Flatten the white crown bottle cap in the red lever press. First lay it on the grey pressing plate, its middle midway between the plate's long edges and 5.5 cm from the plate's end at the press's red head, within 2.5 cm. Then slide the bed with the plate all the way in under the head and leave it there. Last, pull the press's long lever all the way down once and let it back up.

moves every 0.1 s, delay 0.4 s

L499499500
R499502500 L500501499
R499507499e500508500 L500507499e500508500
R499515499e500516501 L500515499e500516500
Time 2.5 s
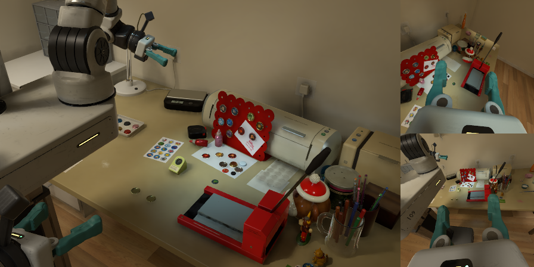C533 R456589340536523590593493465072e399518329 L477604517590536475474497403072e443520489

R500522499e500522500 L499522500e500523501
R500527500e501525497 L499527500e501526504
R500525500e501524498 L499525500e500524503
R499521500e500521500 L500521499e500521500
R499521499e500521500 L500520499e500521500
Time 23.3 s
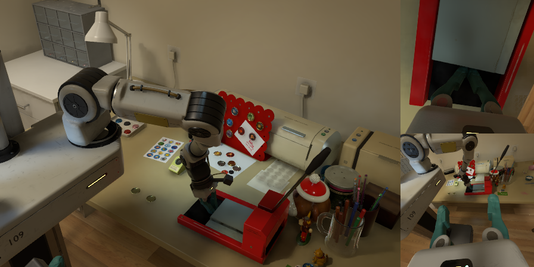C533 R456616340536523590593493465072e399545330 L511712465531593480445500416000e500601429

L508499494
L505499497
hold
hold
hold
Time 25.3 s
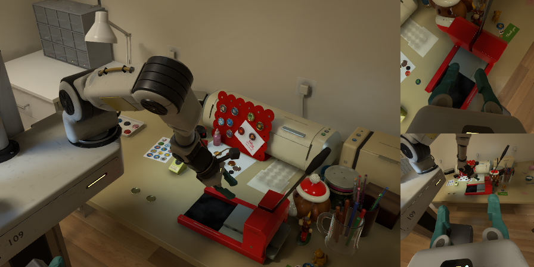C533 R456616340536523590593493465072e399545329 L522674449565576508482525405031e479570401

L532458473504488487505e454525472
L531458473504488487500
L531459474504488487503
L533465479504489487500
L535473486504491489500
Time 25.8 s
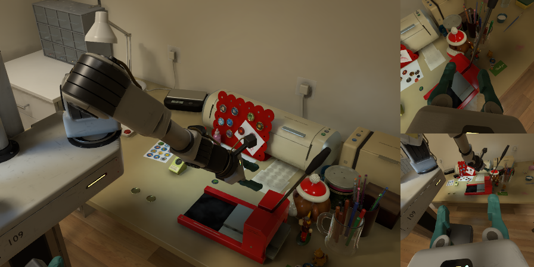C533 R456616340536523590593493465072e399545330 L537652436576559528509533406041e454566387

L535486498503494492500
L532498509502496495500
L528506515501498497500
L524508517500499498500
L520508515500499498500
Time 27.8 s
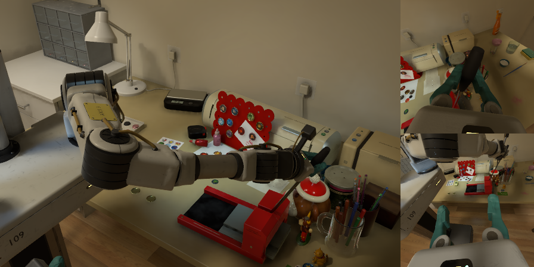C533 R456616340536523590593493465072e399545330 L571637432578535551540534415011e459595381

hold
Re501501499 Le502496501
Le503492502
Le503491502
Le503491502
hold
Le503492502
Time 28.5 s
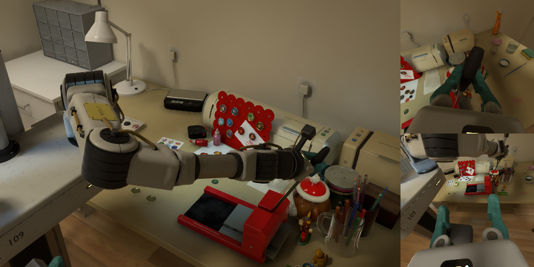C533 R456616340536523590593493465072e399545330 L570637432578535551540534415010e459594381

Le504489503
Le504489503
Le503488503
Le504487504
Le506484506
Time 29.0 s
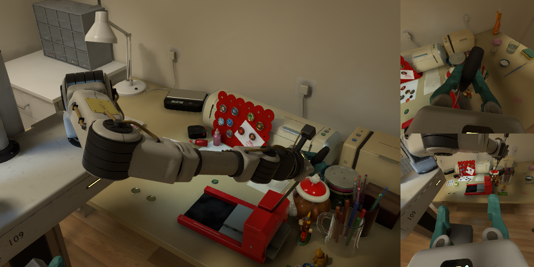C533 R456616340536523590593493465072e399545330 L570637432578535551540535415010e461589382

L495498502499499498500e502490503
L488495507498498493500e490508494
L479492513497496489500e477530486
L472489518496494485500e468543484
L468490520495493483492e467545489
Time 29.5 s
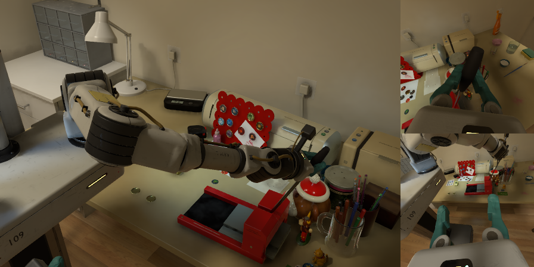C533 R456616340536523590593493465072e399545330 L571637432578535551540535415010e463584384

L466491522494493482500e467541493
L466494522494492482500
L465496522495492482500
L465498522494491482500
L465500522494491483500
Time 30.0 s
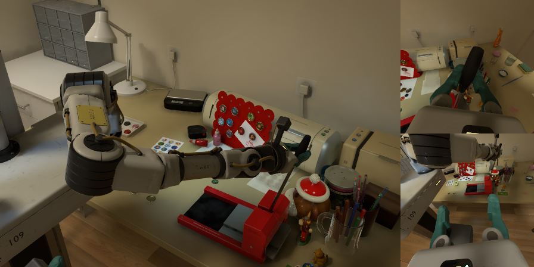C533 R456616340536523590593493465072e399545330 L561633439581522555552519417009e451599378

L465503522493491484500
L464506522493490484500
L465508522492490484504e490498499
L465510521492490485500e495492498
L466513520491490485500e498492498
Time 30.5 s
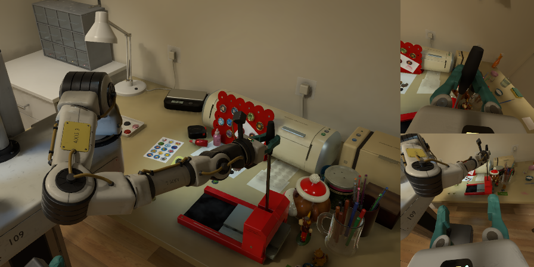C533 R456616340536523590593493465072e399545330 L542631452576502565565489424009e435616379

L466516520491489485500e500494498
L466518520490489486500e503494498
L467521519489489486500e504495498
L468523518489489486500e506497499
L469525517489489487500e507498499
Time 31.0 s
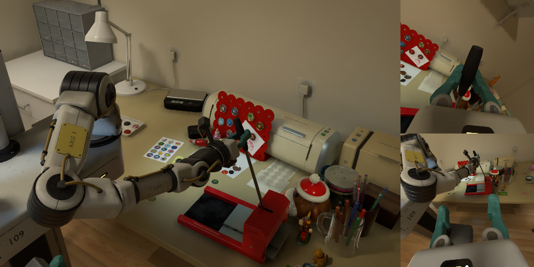C533 R456616340536523590593493465072e399545330 L527635462566493575568462437008e432616379

L470528516488490488500e510497499
L471530515487490488500
L473532514487490488500
L473536513486490488500
L474539513485490488500
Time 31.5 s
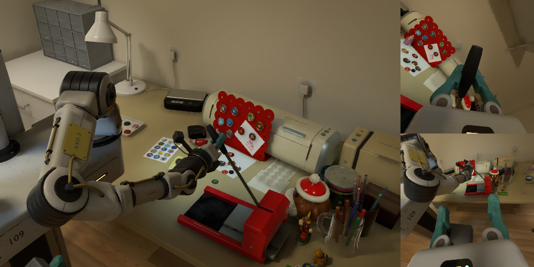C533 R456616340536523590593493465072e399545330 L511646472550493586563435458008e433617379

L477541511484491489500e516503502
L479541509484492489500e518502502
L483540507484493490500e518503503
L486536505486493492500e517503504
L488532503488494493500e514502503
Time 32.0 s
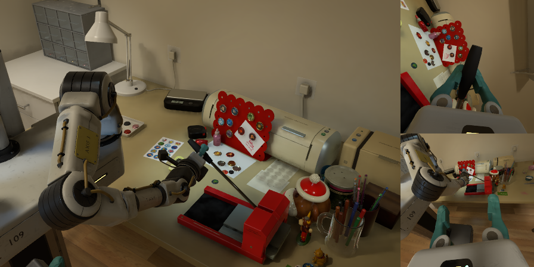C533 R456616340536523590593493465072e399545330 L499662480536503593551416483008e438620380

L490528502489495494500e512502503
L492524501491497495500e511502503
L493519500493498497500e510500502
L494515499494498497500e507500502
L494513499495498498500e505500501
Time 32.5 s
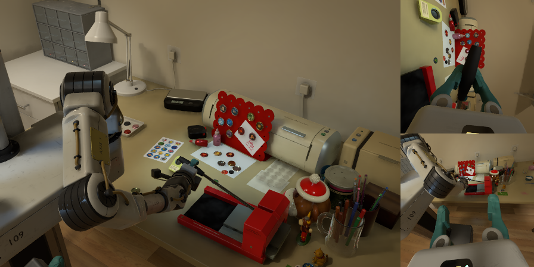C533 R456616340536523590593493465072e399545330 L493680484527519594537407508008e446622382

L495511499496499498500e504500501
L495510498496499498500
L495509498
L495509499497499499500
hold
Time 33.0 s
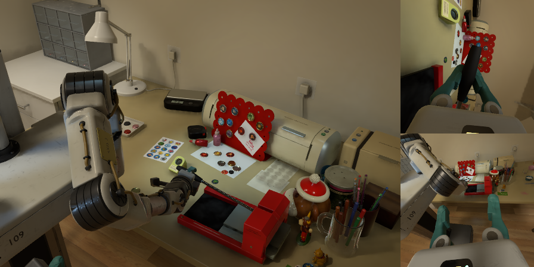C533 R456616340536523590593493465072e399545330 L491688485526527593530406519008e450624384

hold
hold
L497496497501500502500
L499484496505501505500
L502469494511503508500
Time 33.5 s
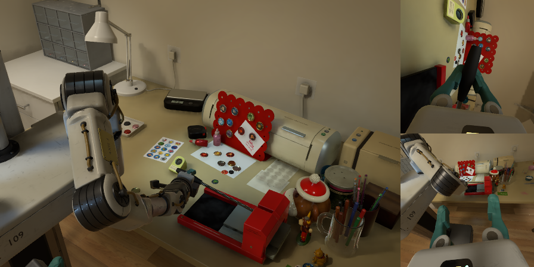C533 R456616340536523590593493465072e399545330 L491690485526528592528406521008e451624384

L505460492515505509500
L509455490516507510500e494480492
L511455488516507510500e493481493
L513458487516507511500e491483493
L516459485516508511500e489485494
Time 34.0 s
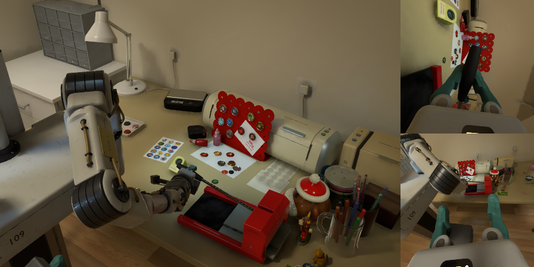C533 R456616340536523590593493465072e399545330 L492683485526524594535407514008e451621383

L518461483516509511500e488487495
L520464482515509511500e488489496
L521466481514509512500e490489497
L523468479514510513504e489488496
L525470478513510513500
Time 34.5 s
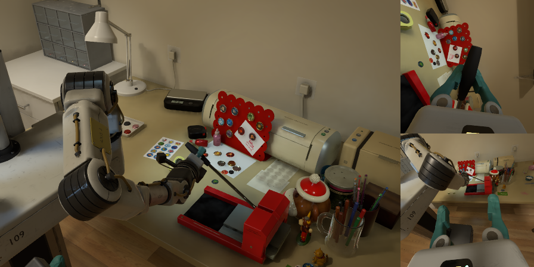C533 R456616340536523590593493465072e399545330 L500662480535506594553417485008e447612379

L526472477513511513500
L527476476512511514500
L528478475512511515500
L529481474511510515500
L530483474510511515500
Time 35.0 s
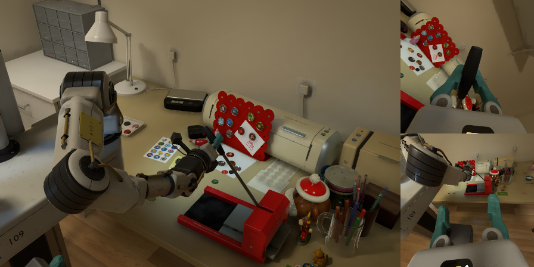C533 R456616340536523590593493465072e399545330 L512645472549495587566437459007e443605377

L530487473510511515500
L530489473509511515500
L531492472509510516500
L531495472508510517500
L530498472508510517500
